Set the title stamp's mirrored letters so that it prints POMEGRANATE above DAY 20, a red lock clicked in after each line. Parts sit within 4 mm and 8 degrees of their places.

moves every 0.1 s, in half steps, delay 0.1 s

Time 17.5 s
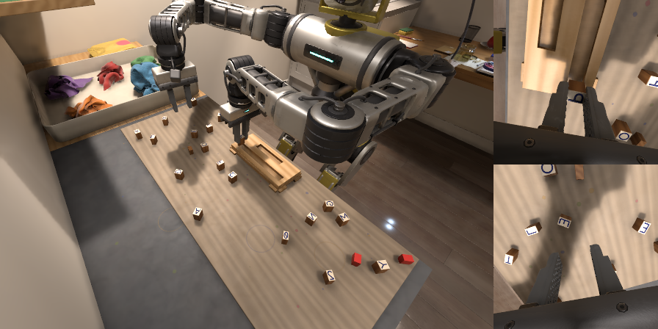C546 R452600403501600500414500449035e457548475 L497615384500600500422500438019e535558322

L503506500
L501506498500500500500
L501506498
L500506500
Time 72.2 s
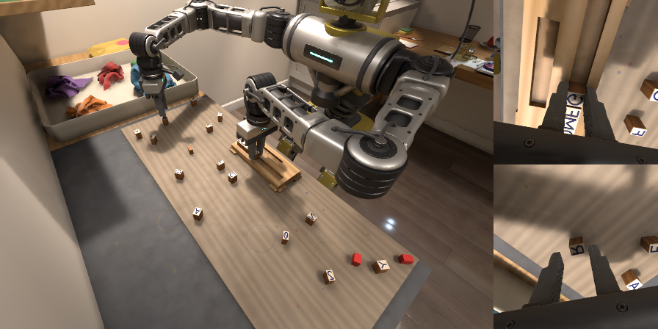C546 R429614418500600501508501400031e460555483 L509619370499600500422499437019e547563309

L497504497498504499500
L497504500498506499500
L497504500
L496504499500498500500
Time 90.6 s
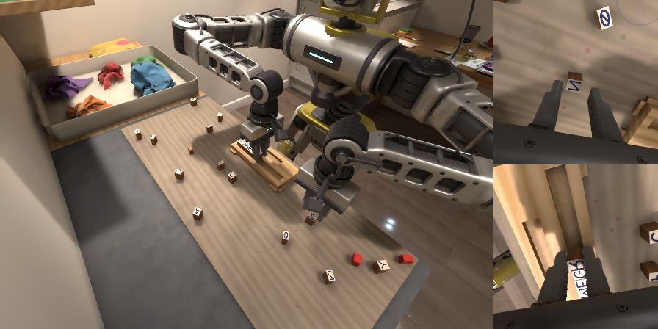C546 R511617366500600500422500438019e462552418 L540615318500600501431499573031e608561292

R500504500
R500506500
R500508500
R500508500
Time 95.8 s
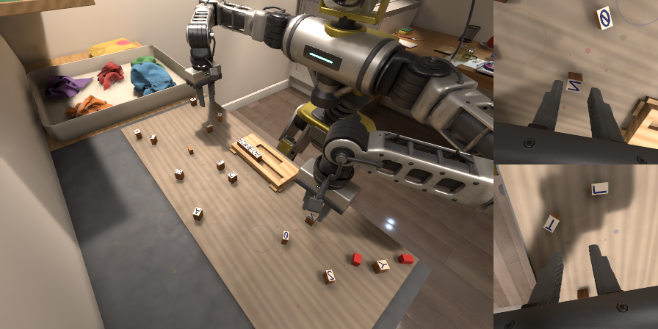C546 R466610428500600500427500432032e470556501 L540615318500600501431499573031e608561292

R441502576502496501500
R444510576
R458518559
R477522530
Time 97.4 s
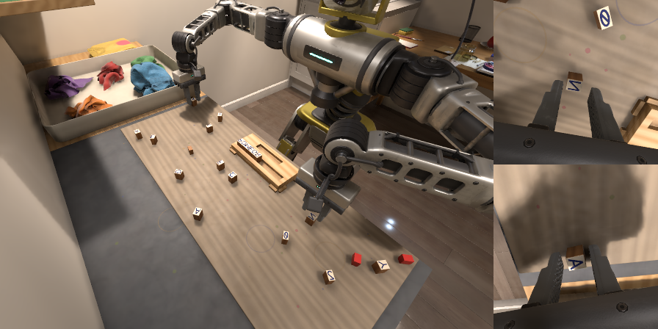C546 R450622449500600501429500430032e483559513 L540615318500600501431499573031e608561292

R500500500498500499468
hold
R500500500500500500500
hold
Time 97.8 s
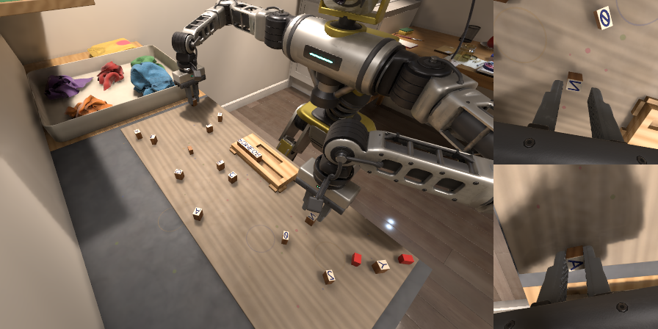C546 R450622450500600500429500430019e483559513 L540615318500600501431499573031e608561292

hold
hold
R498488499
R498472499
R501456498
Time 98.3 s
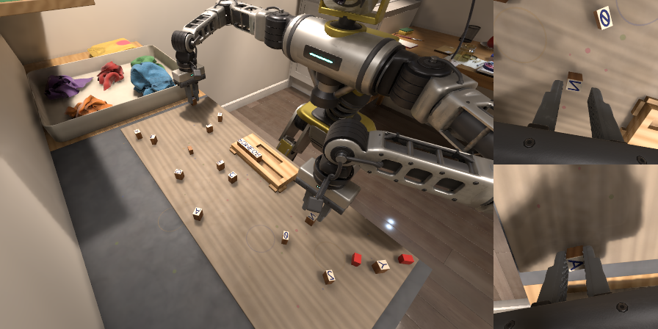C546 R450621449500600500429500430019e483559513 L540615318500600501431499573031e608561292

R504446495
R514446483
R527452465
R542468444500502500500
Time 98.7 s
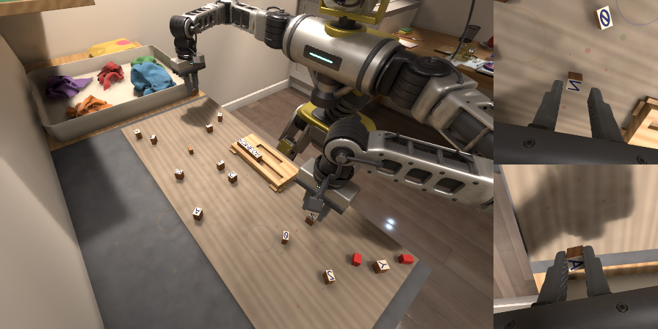C546 R452609447500600500429500430019e483558513 L540615318500600501431499573031e608561292

R552482429500504500500
R559492421500504500500e447484448 Le498500499
R562498421
R560500420498502499500
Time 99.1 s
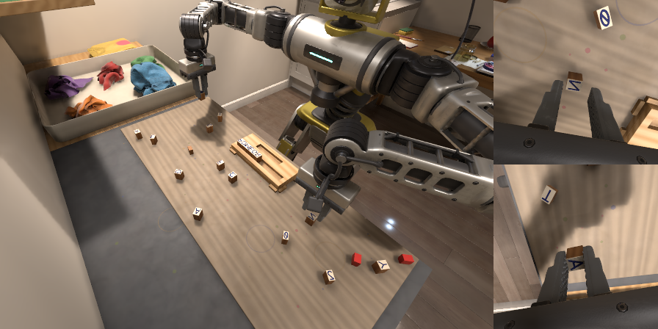C546 R463605431499600501427500431019e473556504 L540615318500600501431499573031e608561292

R560502420498504499500e446482418
R560500420500504500500
R560498420500504500500
R561498418e463478392
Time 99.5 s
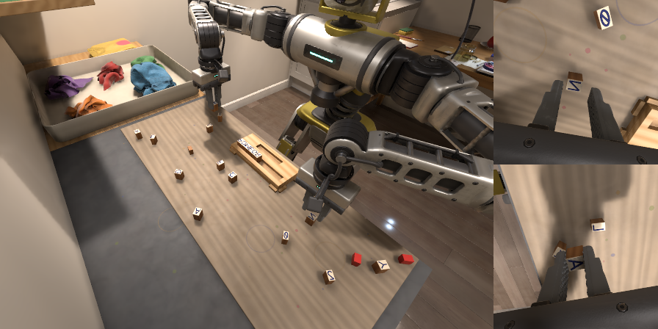C546 R477606413499600501426500433019e461552486 L540615318500600501431499573031e608561292

R561498418498504499500
R560496420
R561498418498502499500
R560498420498504499500
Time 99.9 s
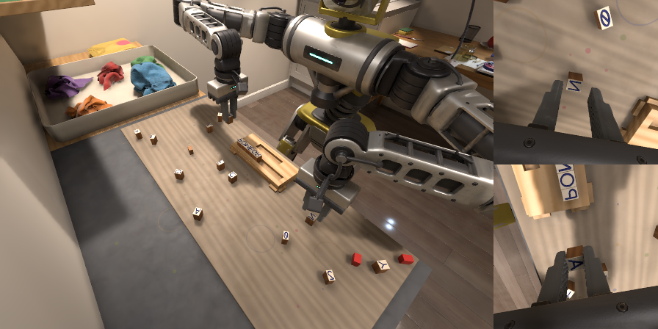C546 R490605395500600501424500435019e454548460 L540615318500600500431499573031e608562292

R560498420
R560498420497502500500e522486393
R560500420499502502500
R559502421500504500500
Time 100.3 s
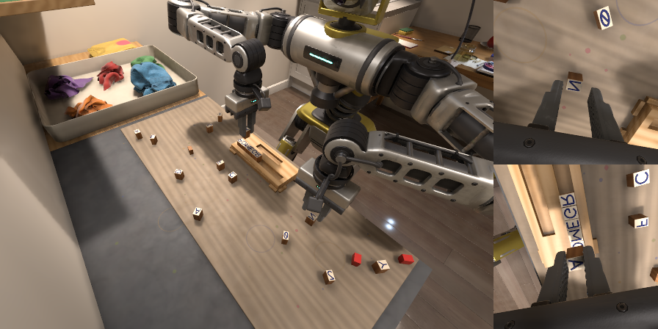C546 R503605377500600500423500436019e456546435 L540615318500600501431499573031e607562292

R555508426
R534526450498502499500
R515544479
R504546495
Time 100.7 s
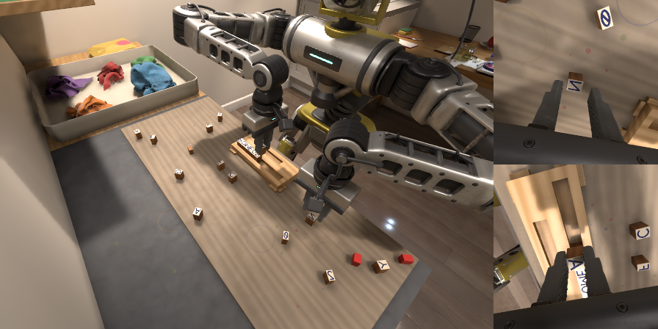C546 R513609364500600501421500438019e464547417 L540615318500600501431499573031e607562292

R500534500
R500518500
hold
hold
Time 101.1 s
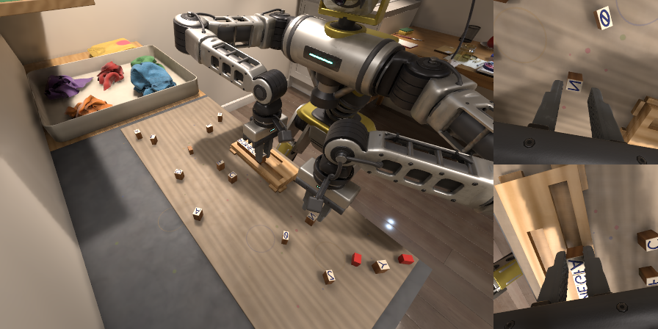C546 R513615364500600500421500438019e464551415 L540615318500600501431499573031e608562292

hold
R499502502
R500504503
R502506501
R502506501
R502506501
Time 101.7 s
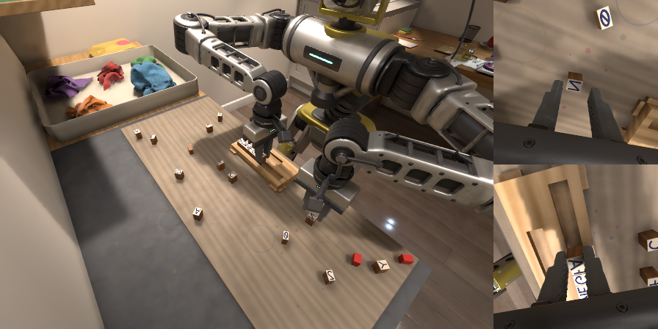C546 R513616364500600500421500438019e464551415 L540615318500600501431499573031e608562292

R502506501
R500504500
R500504500
R500506500
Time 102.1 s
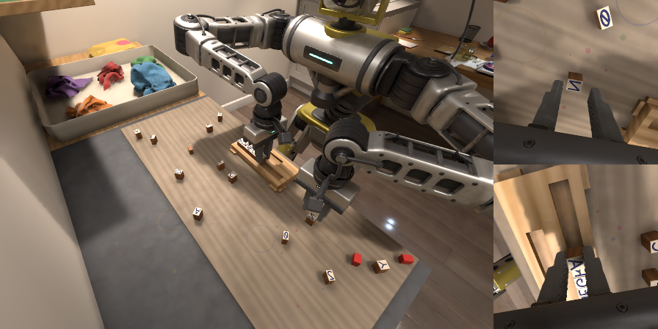C546 R513617364500600500421500438019e464552415 L540615318500600501431499573031e608562292

R500508500
R500508500
R500506500
R500504500
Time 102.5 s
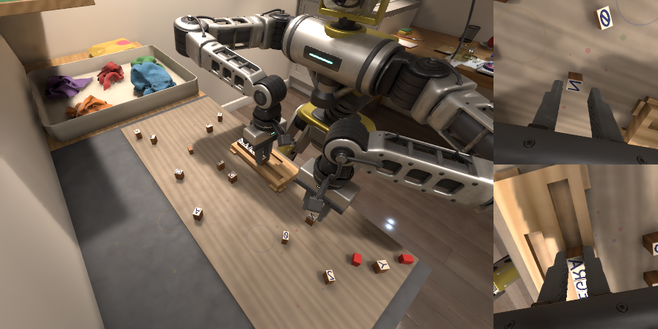C546 R513618364500600500421500438019e464553415 L540615318500600501431499573031e608562292

R499502502
R499502502
hold
R499500502
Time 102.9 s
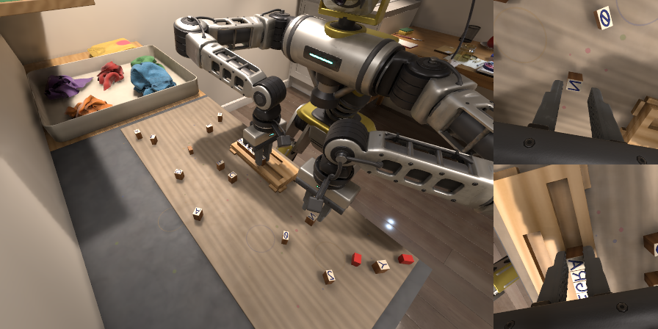C546 R513619364500600500421500438019e464553415 L540615318500600501431499573031e608562292

R497500503
hold
R499502502
R499502502
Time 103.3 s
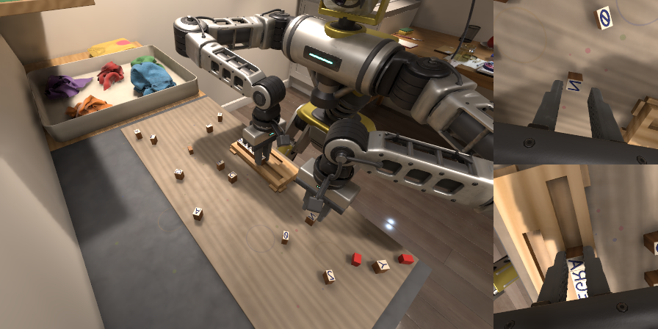C546 R513619365500600500422500438019e463553416 L540615318500600501431499573031e608562292

hold
R497502503
hold
R497502503
hold
R497502503
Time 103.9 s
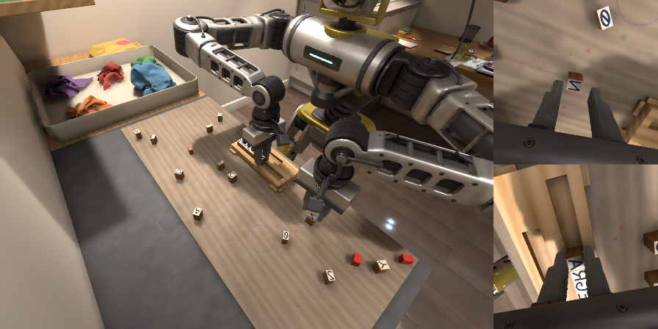C546 R513619365500600500422500438019e463553416 L540615318500600501431499573031e608562292

R496502505
R500500500500500500500
hold
hold
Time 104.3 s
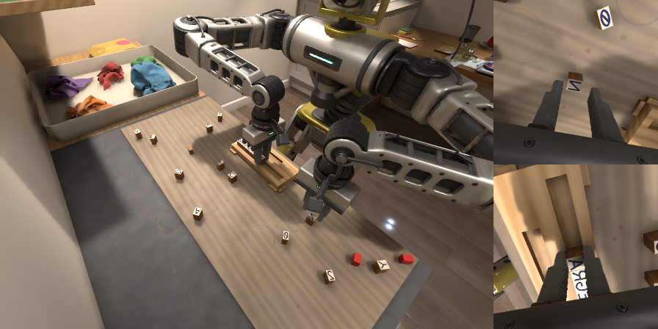C546 R513619365500600500422500438019e463553416 L540615318500600501431499573031e608562292

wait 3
R499502502502500501514
R499500502502500501508
R499488502
R497474500
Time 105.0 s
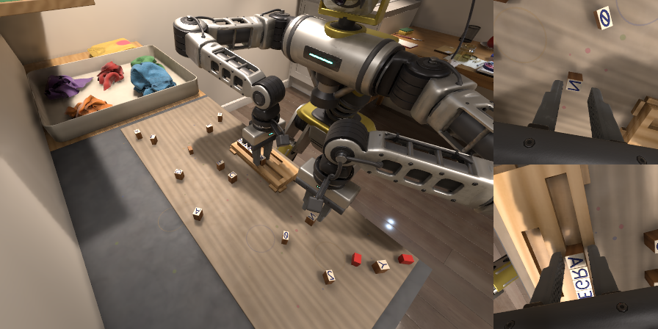C546 R513619365500600500421500438027e463553416 L540615318500600501431499573031e608562292

R483464504500492500500
R465462510500484500500
R443474517500476500500
R427490525500470500500
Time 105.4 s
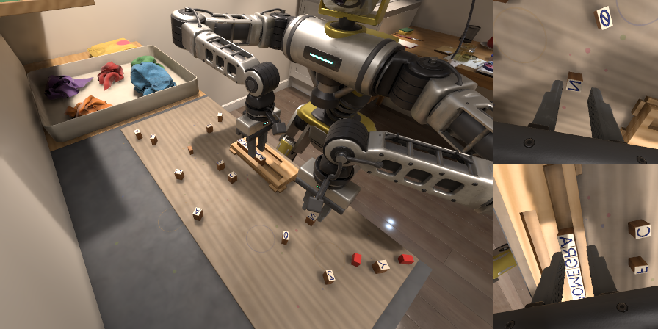C546 R507611367500600500427500432027e462549420 L540615318500600501431499573031e608562292

R420496529500466500500
R420498529500466500504
R421500528502466501500
R420502527502466501500
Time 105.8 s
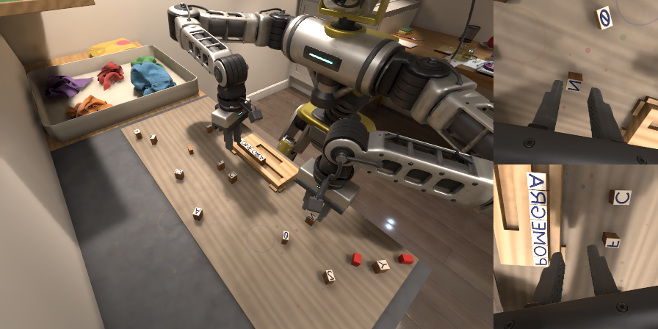C546 R490610373500600500446500416031e456550435 L540615318500600501431499573031e608562292

R421500525500466500500
R421500525500466500500
R421500525502464501500
R421498525502464501500
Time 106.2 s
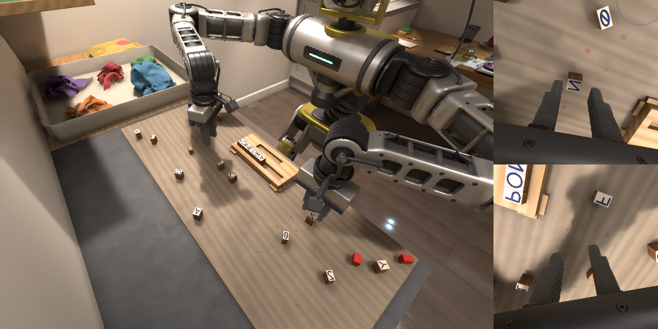C546 R472611379500600500470500405031e454552447 L540615318500600501431499573031e608562292

R421498525500466500500
R421500525500466500504e500498537
R423500526500466500500
R421498525500466500497
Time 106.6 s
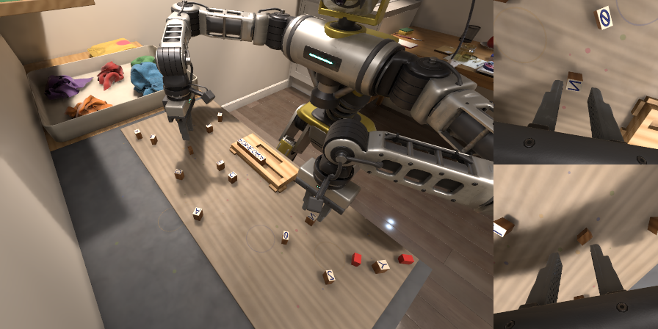C546 R455610385500600500496500400035e454552456 L540615318500600501431499573031e608562292

R421500525500466500500
R423502526500466503500
R423500526500466503500
R421500525500466500500
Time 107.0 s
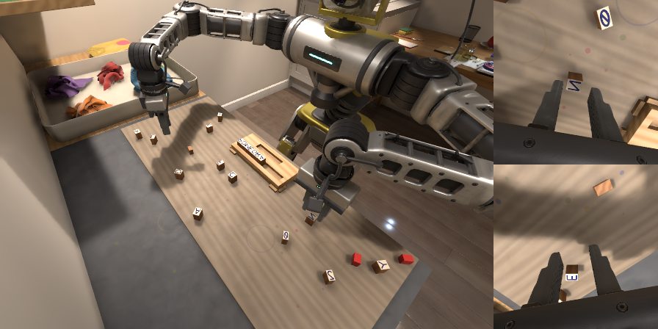C546 R438610391500600500522500402032e454553461 L540615318500600501431499573031e608562292

R421500525500466500500
R421502525500464500500
R421504525502464501500
R427508525500468503500
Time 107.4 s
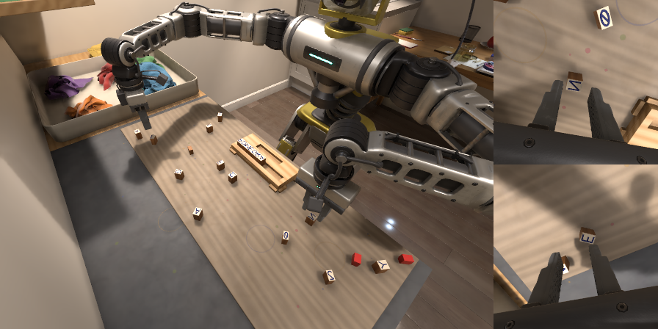C546 R420611396500600500546500411032e454554460 L540615318500600501431499573031e608562292

R450514515499478502500
R475520508500488500500
R492514501
hold
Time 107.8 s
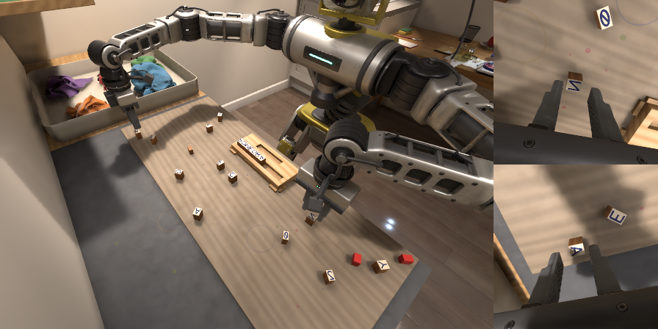C546 R411614400500600500558500419032e453556458 L540615318500600501431499573031e608562292

R500500500
hold
L500502500
L501512498500496500500
L503522497500494500500
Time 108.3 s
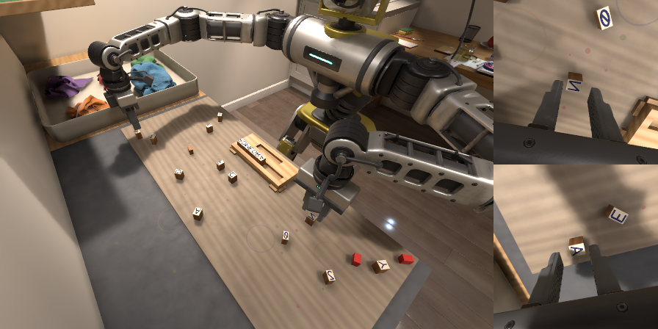C546 R411614400500600500558500419032e453556458 L540615318500600501431499572031e608562292

L501528496498494499500
L498528499
L499522502
L500514500
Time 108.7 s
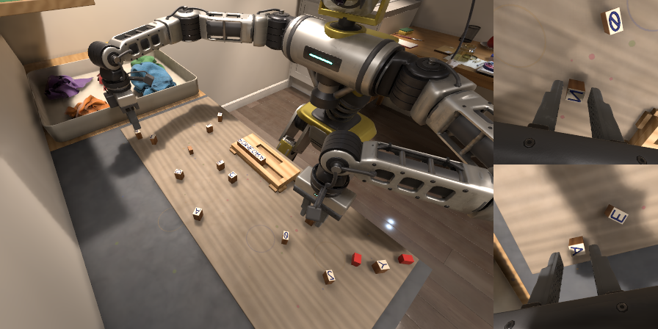C546 R411614400500600500558500419032e453556458 L540621318500600500429500570031e607564292

L500506500
hold
hold
L500500500500500500469
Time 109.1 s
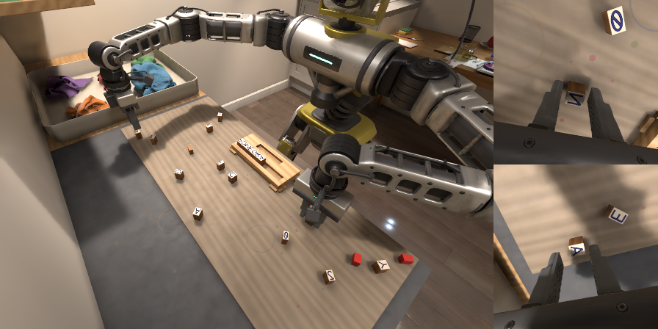C546 R411614400500600500558500419032e453556458 L540622318500600500429500570031e607565292

hold
hold
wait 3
L500486500
L500472500
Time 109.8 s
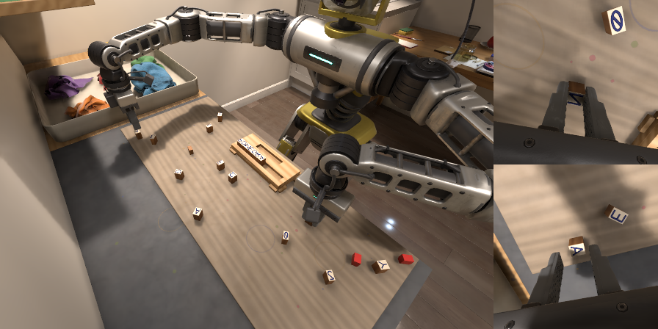C546 R411614400500600500558500419032e453556458 L540622318500600500429500570019e607565292

L500456500
L499446502500498500500
L492448512500486500500
L485458527500474500500
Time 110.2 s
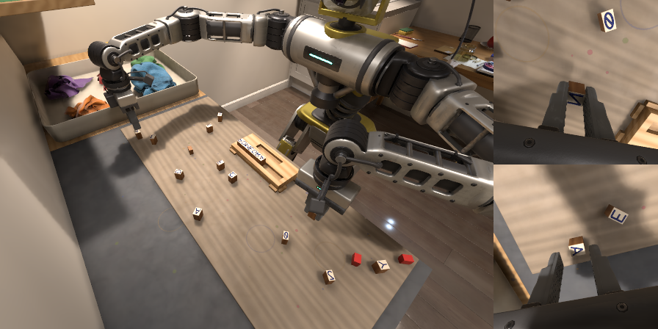C546 R411614400500600500558500419032e453556458 L540613318500600500428500569019e607562292

L480472533500468500500
L477484536501466498500
L479490537501464498500e456490497
L479494537500464500500
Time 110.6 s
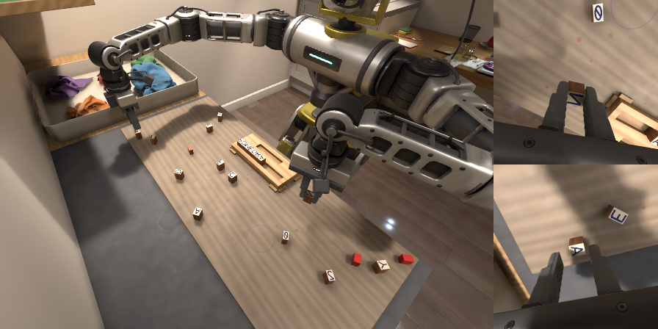C546 R411614400500600500558500419032e453556458 L536607325500600500414500551019e599560291

L479498537502466501500
L477500536502466501500
L477500536500464500500
L479500537500464500500
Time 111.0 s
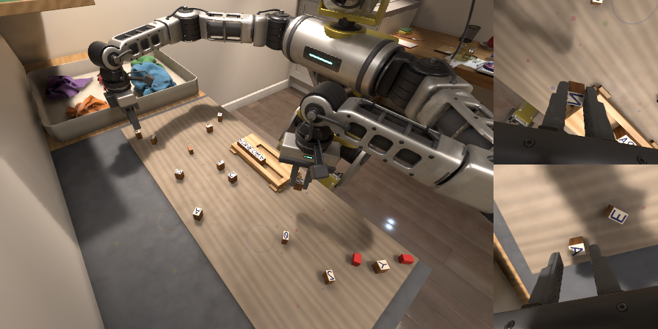C546 R411614400500600500558500419032e453557458 L532606333500600500404500527019e590559291

L479500537500464500500
L480500536500464500500
L480500536500464500500
L479500537502464501500
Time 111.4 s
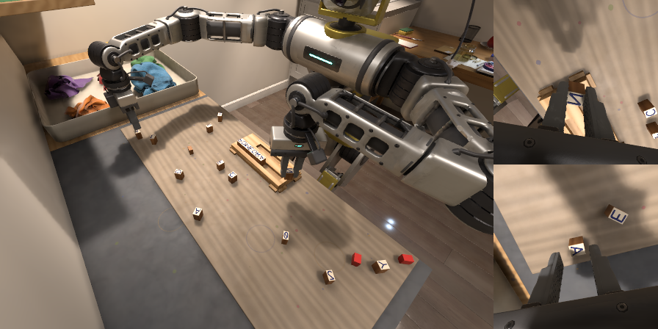C546 R411614400500600500558500419032e453557458 L527606341500600500400500499019e580559292

L477500536502464501500
L477500536500466500500
L477500536500466500500
L479502534500464500500e460490516
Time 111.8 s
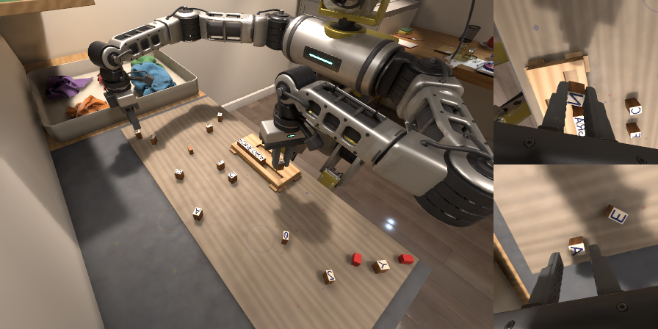C546 R411614400500600500558500419032e453557458 L522606349500600500404500473019e570558295

L479506534500464500500
L480510536500466500500
L483520533500470500500
L485530527502474501500
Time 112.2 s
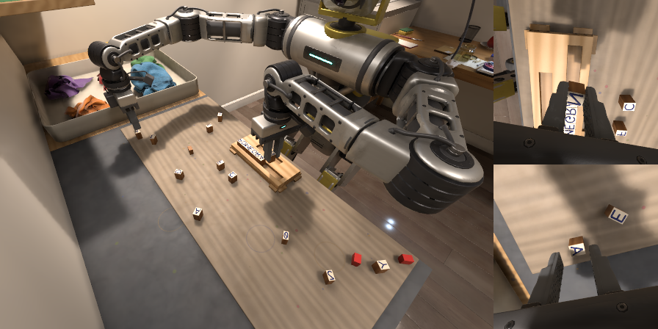C546 R411614400500600500558500419032e453556458 L518607357500600500415500448019e561557299

L491534516502484501500
L499530504
L500516500
hold
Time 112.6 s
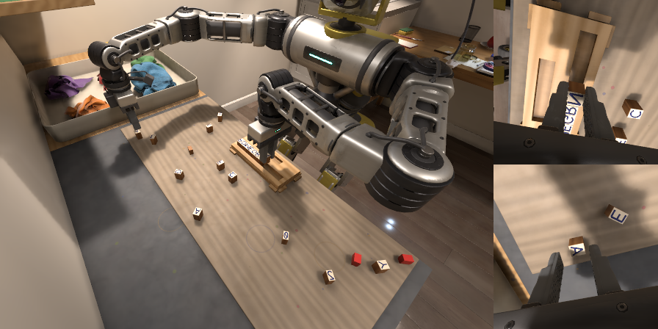C546 R411614400500600500558500419032e453557458 L516614361500600500422500437019e557561301

L500500500
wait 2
L500506500
L500510500
L500508500
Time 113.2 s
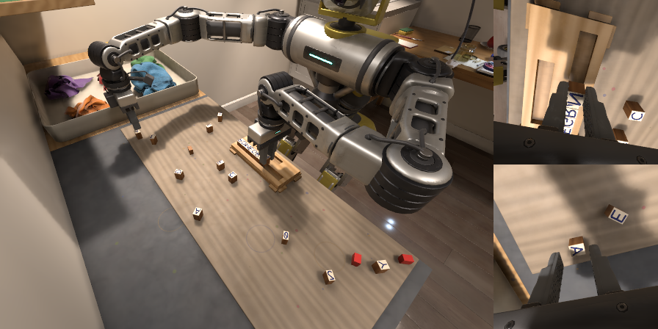C546 R411614400500600500558500419032e453557458 L516615361500600500422500438019e557562301

L500506500
L500506500
L500504500
L500504500
